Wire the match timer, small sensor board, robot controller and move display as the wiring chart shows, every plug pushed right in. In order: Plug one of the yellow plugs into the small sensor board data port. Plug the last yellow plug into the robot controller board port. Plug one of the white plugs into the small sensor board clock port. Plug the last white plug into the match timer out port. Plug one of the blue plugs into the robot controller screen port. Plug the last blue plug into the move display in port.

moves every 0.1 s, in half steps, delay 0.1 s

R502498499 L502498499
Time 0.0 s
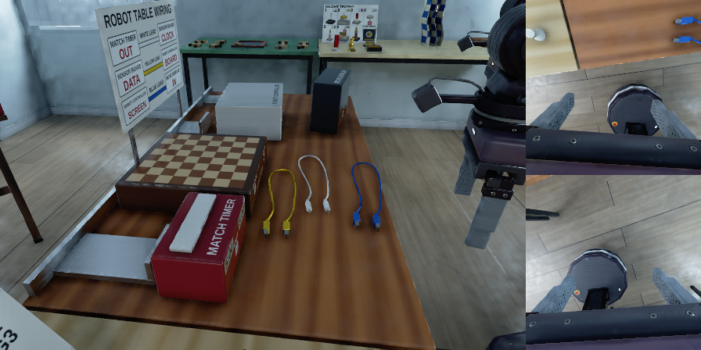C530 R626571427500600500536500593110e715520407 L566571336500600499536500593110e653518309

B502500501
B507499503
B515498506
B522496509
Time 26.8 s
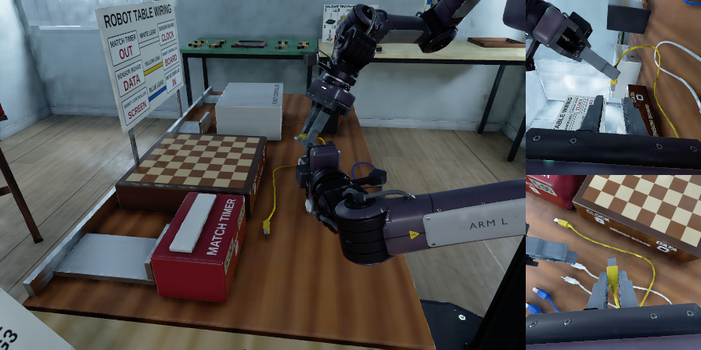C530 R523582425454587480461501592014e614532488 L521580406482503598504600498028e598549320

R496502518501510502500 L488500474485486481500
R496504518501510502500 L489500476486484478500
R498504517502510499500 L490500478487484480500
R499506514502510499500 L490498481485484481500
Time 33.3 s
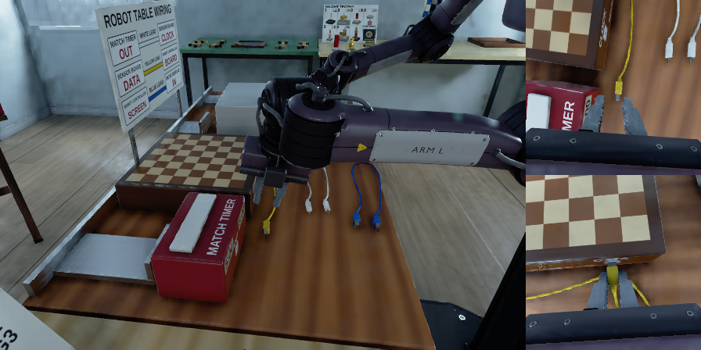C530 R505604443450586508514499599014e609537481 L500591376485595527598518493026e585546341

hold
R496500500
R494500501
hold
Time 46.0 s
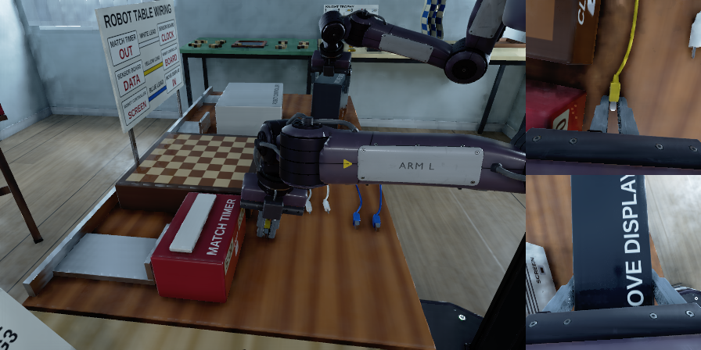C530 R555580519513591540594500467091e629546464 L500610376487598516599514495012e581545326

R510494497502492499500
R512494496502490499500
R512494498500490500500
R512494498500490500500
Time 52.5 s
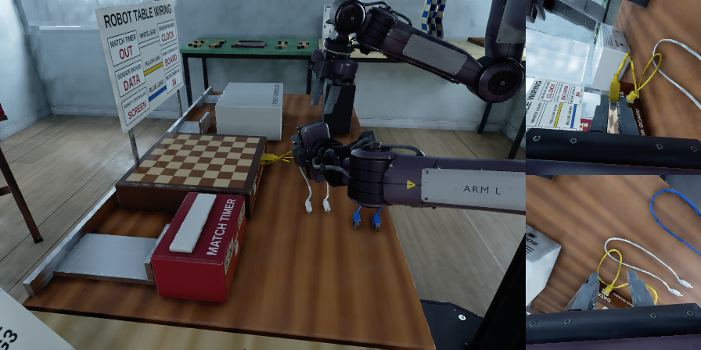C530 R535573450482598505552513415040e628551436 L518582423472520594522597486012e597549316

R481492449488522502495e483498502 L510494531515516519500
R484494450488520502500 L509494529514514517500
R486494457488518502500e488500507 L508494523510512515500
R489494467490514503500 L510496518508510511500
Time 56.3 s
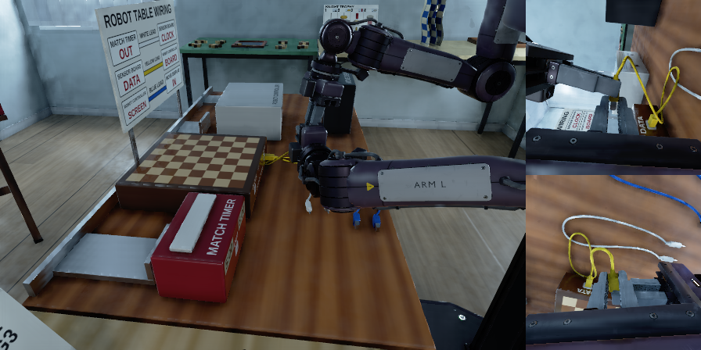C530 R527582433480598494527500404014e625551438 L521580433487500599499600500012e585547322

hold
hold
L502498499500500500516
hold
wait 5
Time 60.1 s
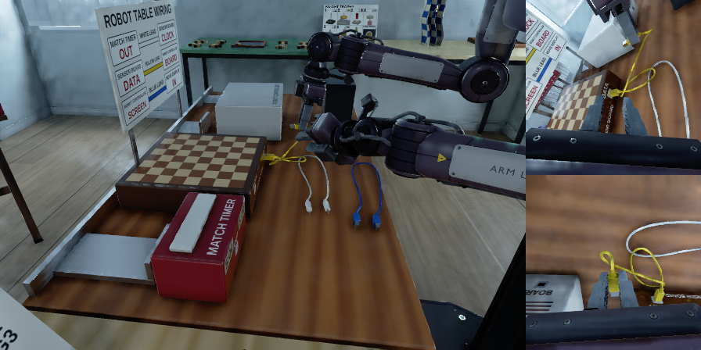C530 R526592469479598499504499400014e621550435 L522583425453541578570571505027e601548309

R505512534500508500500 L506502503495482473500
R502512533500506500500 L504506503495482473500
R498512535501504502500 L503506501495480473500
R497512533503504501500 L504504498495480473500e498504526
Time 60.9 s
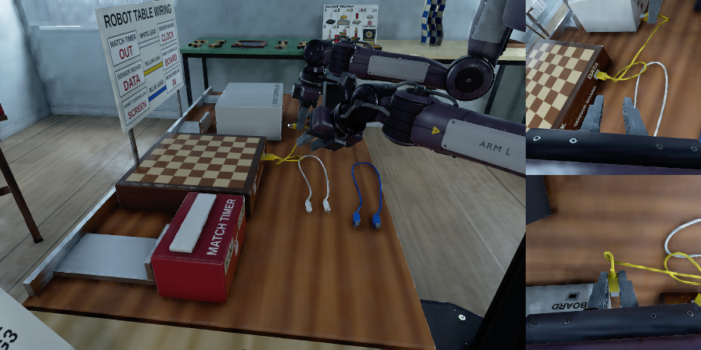C530 R526599484479598500495499400014e615550436 L524586426455567559589539524027e603550320

R498512535501504502500 L504506500495482473500
R497510533501504502500 L506506499495482473500
R496508534 L506508499495482473500
R497506533502502499500 L506508499495482473500
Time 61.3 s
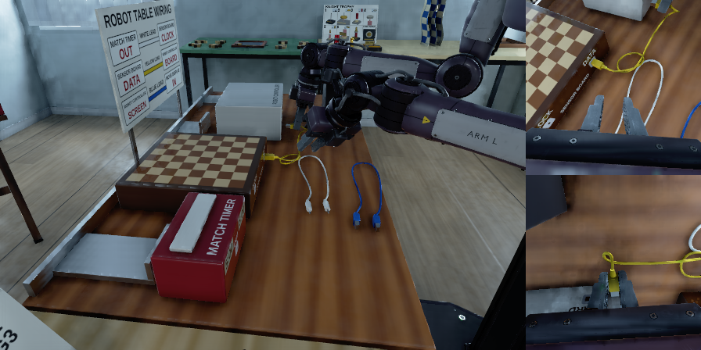C530 R525602492479598501492499400014e610549438 L525588426462578550591521536027e604551328

R499504532 L505508497496482475500
R500502530 L504508495495484478500
R499502528 L506504494496486480500
R500500521 L505502497496488484500
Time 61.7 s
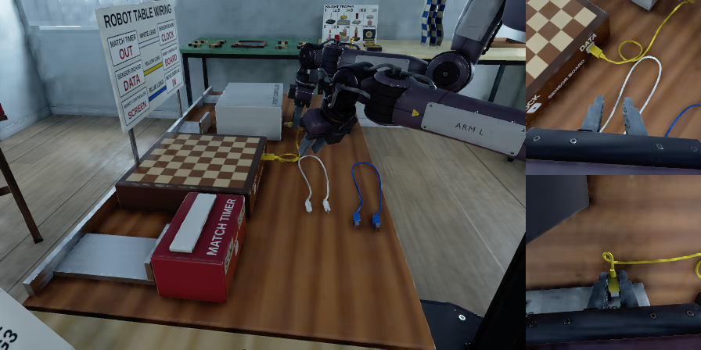C530 R524603500480598501492500400014e606548441 L525590426472586543588506547027e605550337

R500500513 L504504498496492488500
hold
hold
L504498498
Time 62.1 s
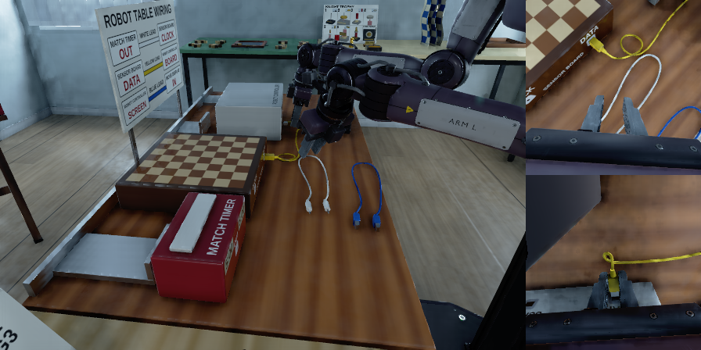C530 R524604503480598502492500400014e605548443 L526591426476589540586500551027e604550341

hold
hold
R499496498
R496496497 L501498497
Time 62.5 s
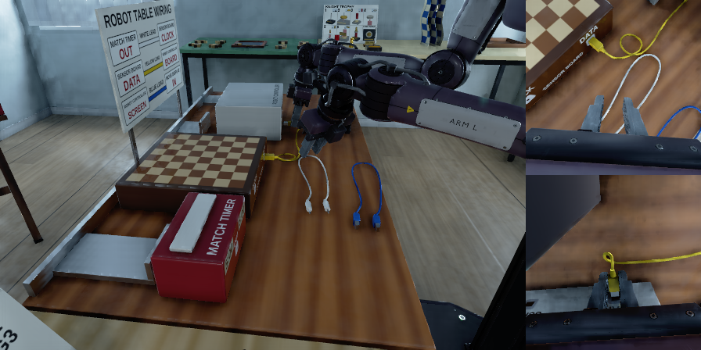C530 R524604503480598502492500400014e605548443 L526591426476589540586501551027e604550341

R495496498
hold
R497498499
hold
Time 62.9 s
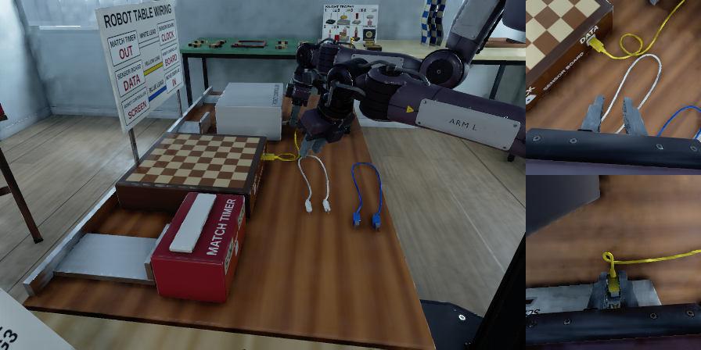C530 R523604503480598502492500400014e604548443 L526591425476589540586501551027e604550341

R499496498
R499496498
R497496499
R497498499
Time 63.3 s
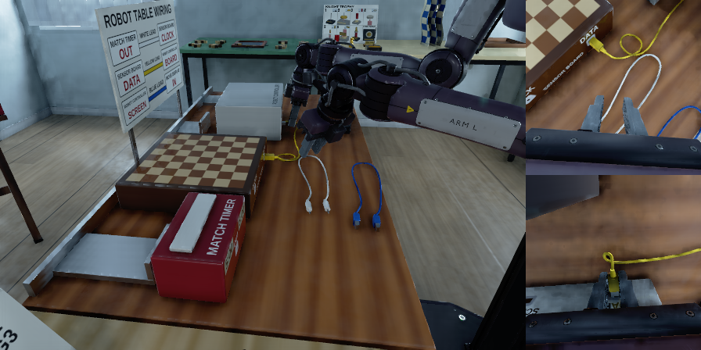C530 R522604503480598502492500400014e604547444 L526591425476589540586501551027e604550341

hold
R497496499
R497498499
R496498500
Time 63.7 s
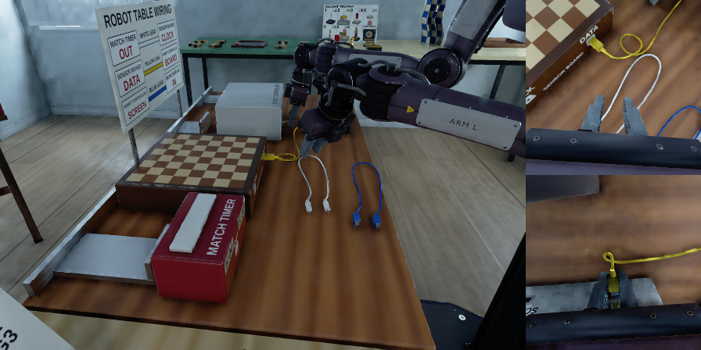C530 R522604503480598501492500400014e603547444 L526591425476589540586501551027e604550341

hold
R496496500
hold
R502498499
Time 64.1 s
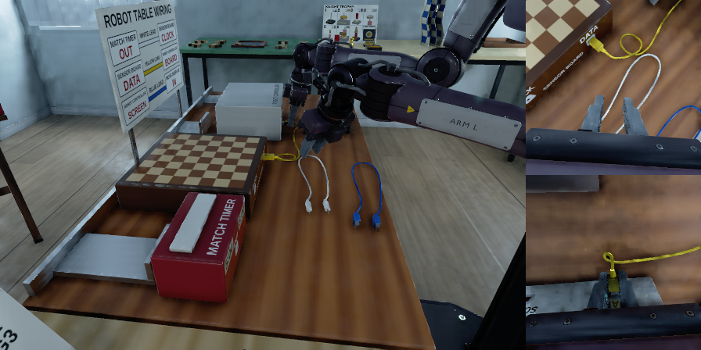C530 R521604503480598501492500400014e602547445 L526591425476589540586501551027e604550341

hold
hold
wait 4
R502496499
R500496500
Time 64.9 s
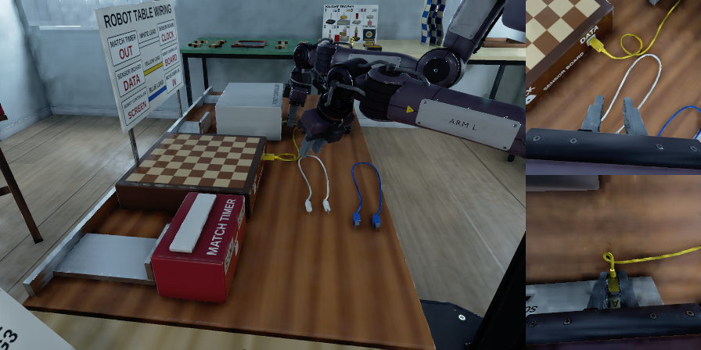C530 R521604503479598502492500400014e602547444 L526591425476589540586501551027e604550341

R497496499
hold
R496498500
R494498501
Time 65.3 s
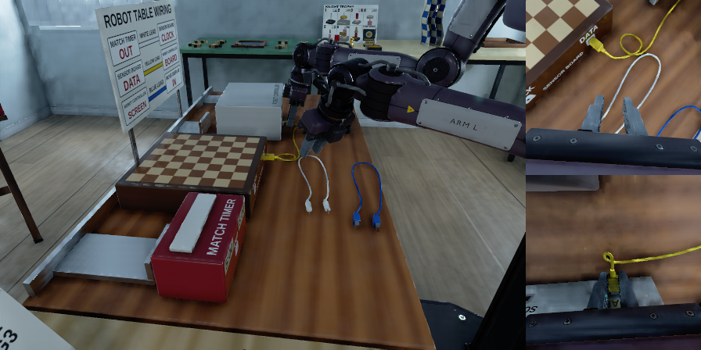C530 R521604503480598501492500400014e602547445 L526591425476589540586501551027e604550341

R493498499
R493498499
R491498500
hold
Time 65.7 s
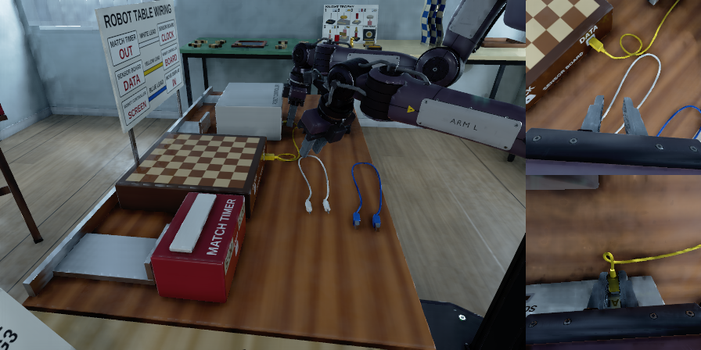C530 R521604503480598501492500400014e602547445 L526591425476589540586501551027e604550341

R491496500
R489496501
hold
hold
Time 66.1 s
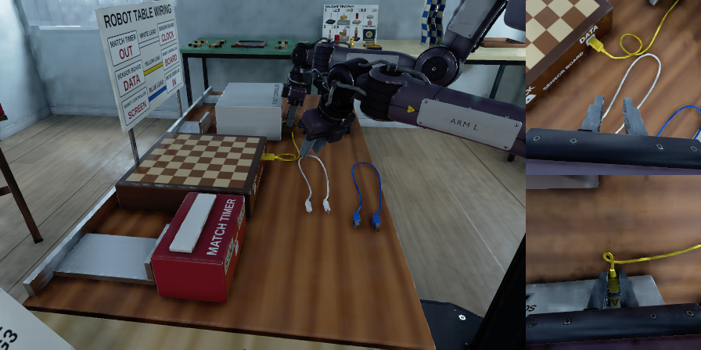C530 R520604503481598501492499400014e601547446 L526591425476589540586501551027e604550341

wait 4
R489498501
R487498500
hold
R489498501
hold
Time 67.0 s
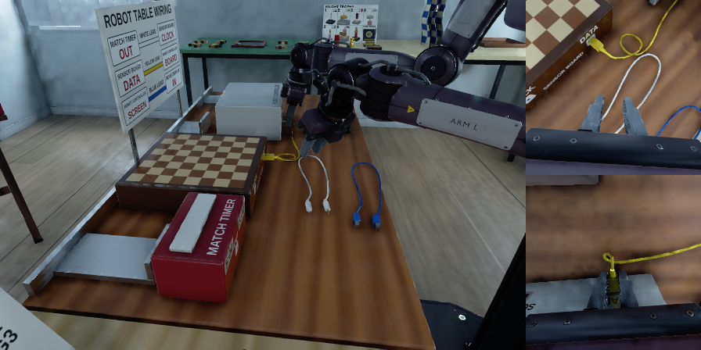C530 R520604503480598501492500400014e601546446 L526591425476589540586501551027e604549341

R492498502
R491498500
R489498501
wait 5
R494498501
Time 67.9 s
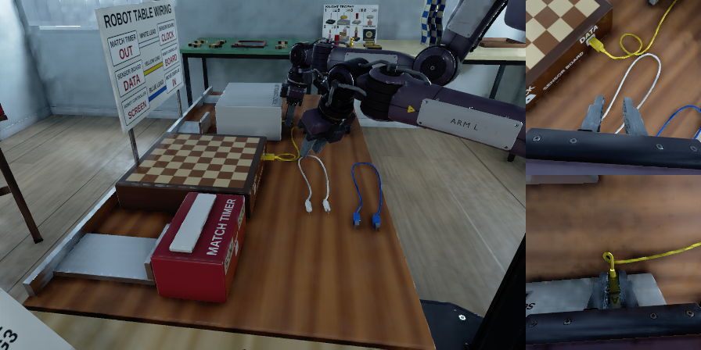C530 R519604503481598501492499400014e600546446 L526591425476589540586501551027e604549341

R496498500
R497498499
R500496500
R502496499
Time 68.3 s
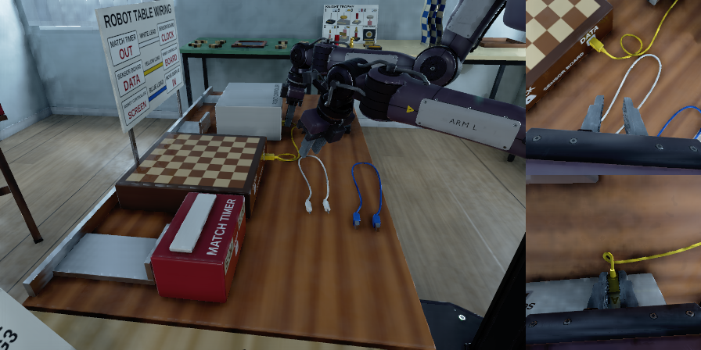C530 R519604503480598501492500400014e601546446 L526591425476589540586501551027e604550341

R504496498
hold
hold
hold
hold
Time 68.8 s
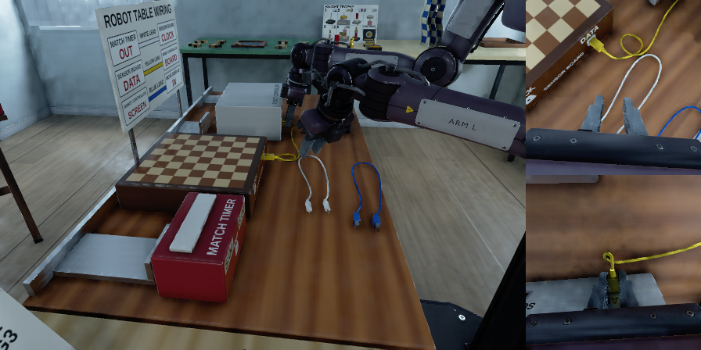C530 R519604503480598502492500400014e601547445 L526591425476589540586501551027e604550341

hold
hold
hold
R504496500500500500516
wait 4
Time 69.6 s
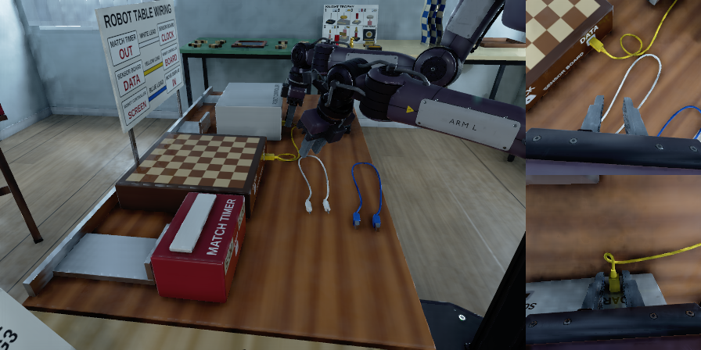C530 R520603503480598501492500400029e601547445 L526591425476589540586501551027e605550341

hold
L500498496500496500500
R501494497 L501498493500492500500
R504488498 L500500491500486500500
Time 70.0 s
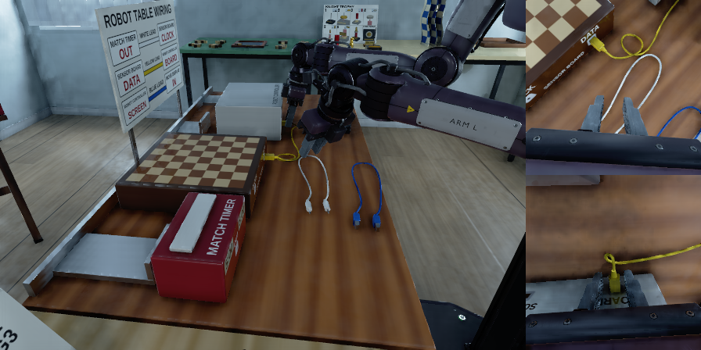C530 R520603503480598501492500400030e601547445 L526591425475589539585501553027e604550341

R506486499 L501500488499478498500
R504484500 L500498487499474498500
R504482498 L499498485501470497500
R504482495 L498500483501468497500
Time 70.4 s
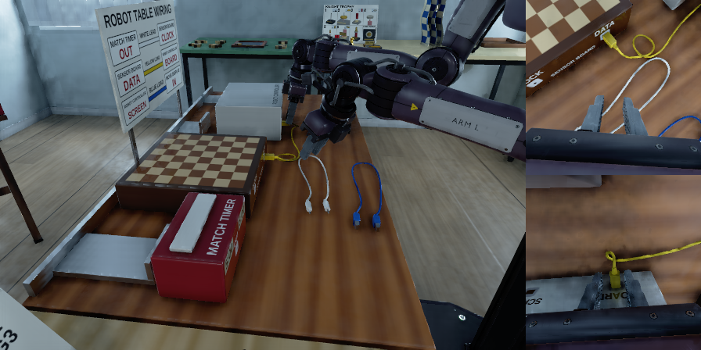C530 R520600504480598502492500400030e602547445 L525591423470589534574500567027e602550337

R506482494 L499500482499468498500
R505482497 L499498482499468498500
R504484498 L498498483499468498500
R505482497 L497500486498468496500
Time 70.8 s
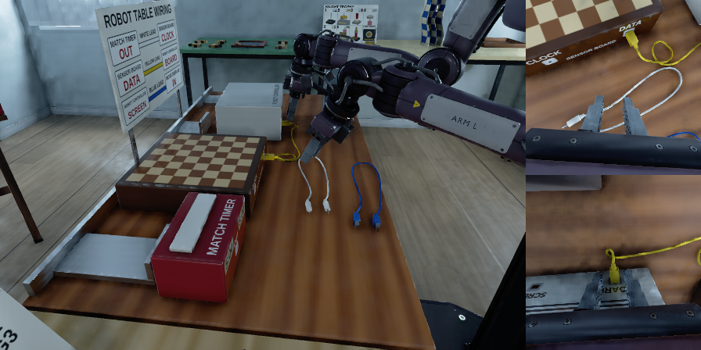C530 R521597503480598502492500400030e602547445 L525591419464590525555499583027e598550333

R506482494 L499502485498468496500
R505482493 L499500485499468498500
R504482491 L498500483499468498500
R504484491 L499500482499468498500
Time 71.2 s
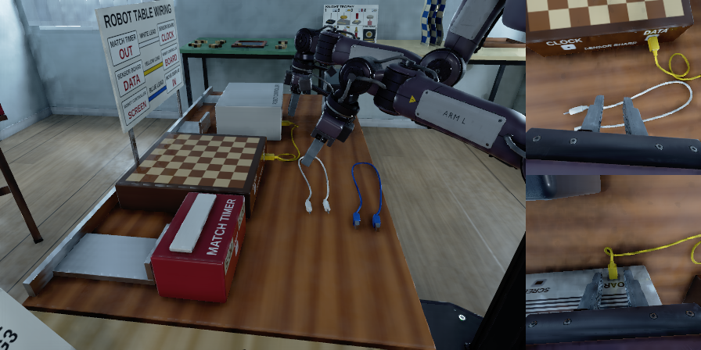C530 R522593502480598501492500400030e603547445 L524591416461591515533499595027e591549331

R504486491 L500500484499468498500
R505486488 L500500484499468498500
R507484487 L500500484498468496500
R507484487 L500500484500468496500
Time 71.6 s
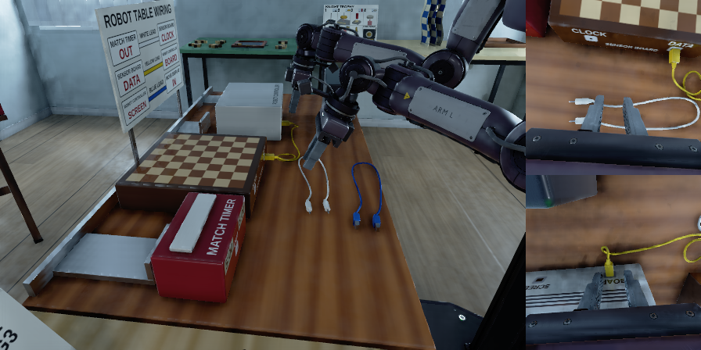C530 R523590500480598502492500400030e605548445 L523592413460592504508499600027e584547332

R506484485 L501500486501468497500
R506484485 L501500486499468498500
R504484486 L503500485498468496500
R504486486 L503500485499468498500
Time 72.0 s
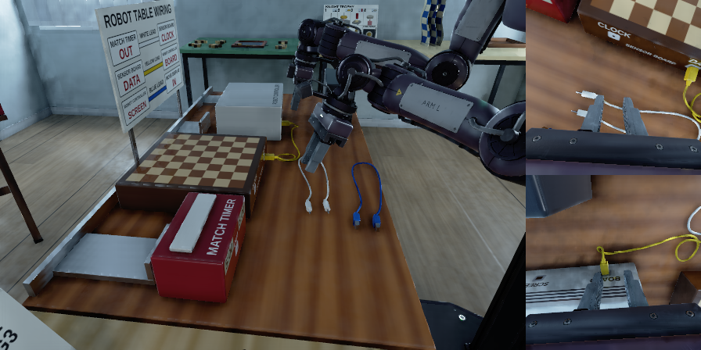C530 R523587498479598502492500400030e607548444 L523592410462592494483500599027e578544334

R506486485 L501500486499468498500
R506486485 L501500486501468497500
R505486488 L501500486502468499500
R505488488500498500504 L501500486502468499500
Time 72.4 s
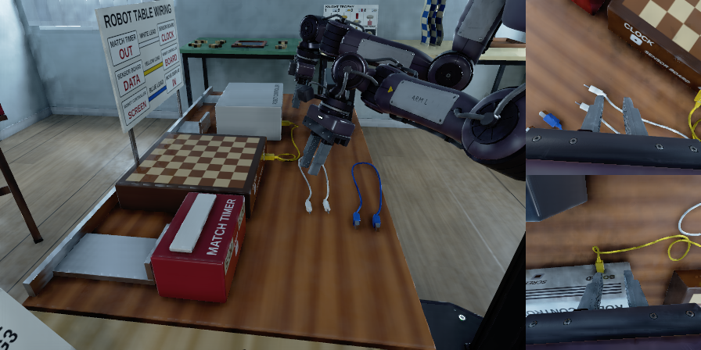C530 R524584495480598502492500400030e608549444 L523593407467593485459500591027e574542337

R507488487500496500500 L501502486502468499500
R506488485500496500500 L502504487502468499500
R506488485500496500500 L502504487502468499500
R506488485500496500500 L502504487502468499500
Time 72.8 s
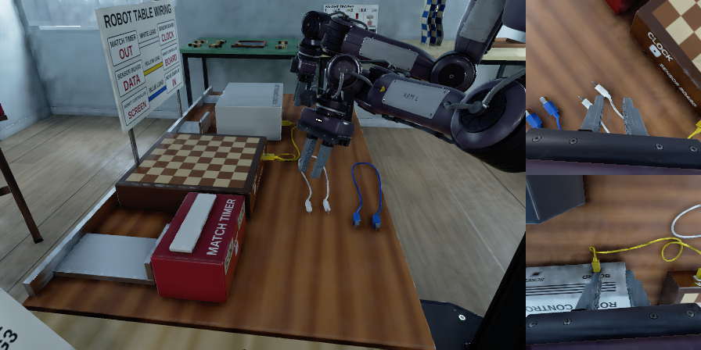C530 R525582493480598501494500400034e610549443 L523594405472594478437499578027e571540340

R505488484500496500500 L501504488502468499500
R507490483500496500500 L501506488502468499500
R508490485500496500503 L503506489501468497500
R508490485500496500500 L503506489502468499500
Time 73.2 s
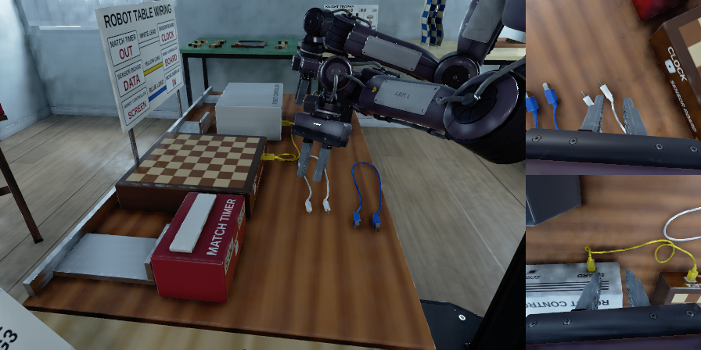C530 R526580490480598500497500400034e611549443 L523595402479594473420499559027e570539343

R508490485500496500500 L503506489502468499500
R508488485500496500496 L502508487502468499500
R508488485500496500500 L501508488502468499500
R508490485500496500500 L501508490502468499500
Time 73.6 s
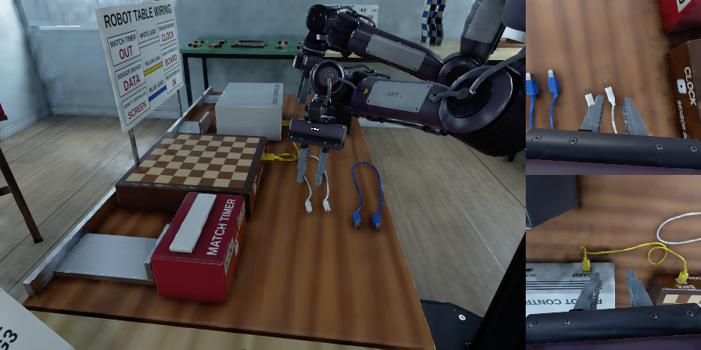C530 R527578487480598500501500400037e613550442 L523597400488595470407500537027e570538346

R509492484500496500507 L503508489502468499500
R509492484500496500500 L503508489502470499500e507502508
R507490483500496500500 L504506491502472499500
R506492485500496500500 L504506491502478499500
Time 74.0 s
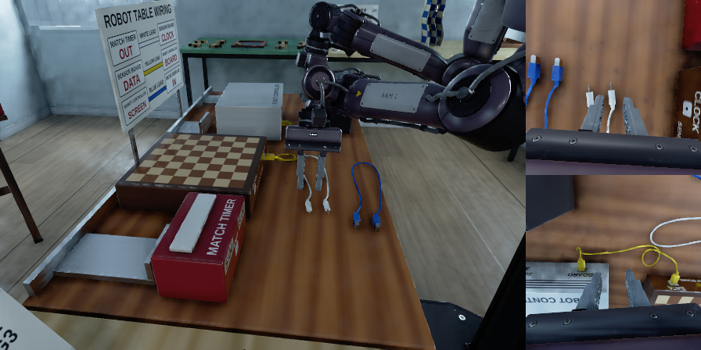C530 R529577483480598499504500400034e615550441 L523599398496595469401500514027e571538348

R504496491 L503504494502484499500
R503498494 L503502496500490500500
hold
R503498496
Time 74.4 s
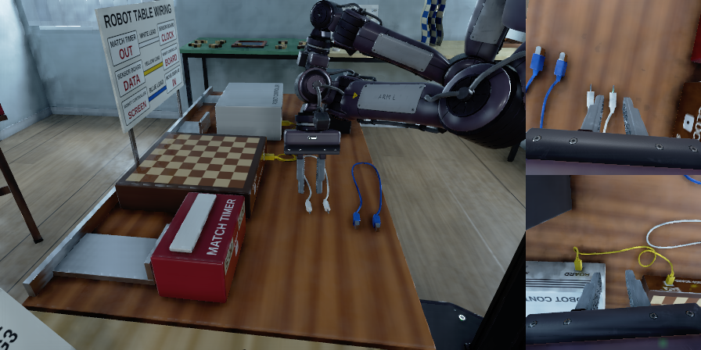C530 R529576482480598499505500400034e616550441 L524601398500595469400501503027e571537350

hold
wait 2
Le505504497
Le510508490
Le511510487
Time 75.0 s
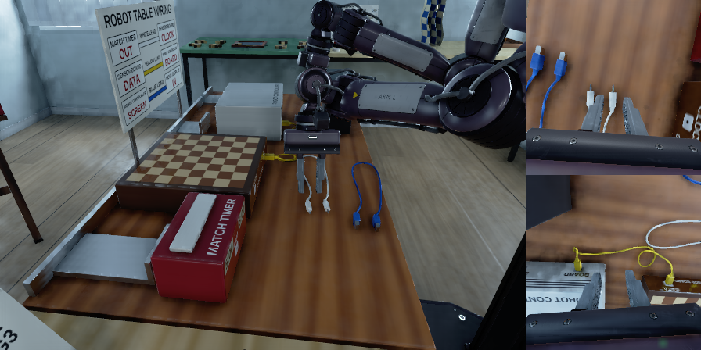C530 R529576482480598499505500400034e616550441 L523600398500595469400501503027e572538349

Le511510487
Le514510488
Le512510489
Le513510491
